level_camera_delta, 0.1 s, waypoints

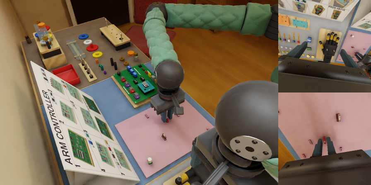R 68 604 466, 0 100 0, -87 0 -49, 16. L 120 395 136, 0 100 0, -46 0 89, 110. Camera 628, -4 71 71, 100 6 0

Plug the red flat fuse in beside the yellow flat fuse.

R500499500500500500484 L500500500500500500500
